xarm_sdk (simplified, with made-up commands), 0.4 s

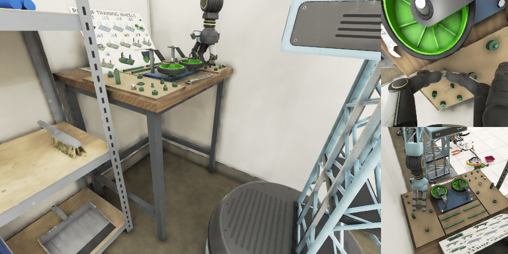R 562 -355 833, 4 -3 -100, 84 -54 5, 10, tips 0 -19 158, 30 122 159, 0 14 161, -30 124 158. Base. Camera 149 586 1012, 40 -78 -49, -88 -48 3
arm.set_servo_cartesian([562.2, -354.6, 833.4, 177.1, 0.0, 57.3])
arm.set_gripper_position(56)
arm.move_thumb(0.0, -19.0, 158.3)
arm.move_index(30.3, 122.1, 159.4)
arm.move_middle(0.0, 14.3, 160.7)
arm.move_ring(-30.3, 124.1, 157.6)
base.move(0.0, 0.0, 0.0)

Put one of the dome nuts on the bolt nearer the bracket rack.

arm.set_servo_cartesian([562.1, -354.6, 832.8, 177.2, 0.0, 57.3])
arm.set_gripper_position(0)
arm.move_thumb(0.0, -16.1, 157.0)
arm.move_index(30.3, 116.0, 164.3)
arm.move_middle(0.0, 9.2, 158.4)
arm.move_ring(-30.3, 112.7, 166.4)
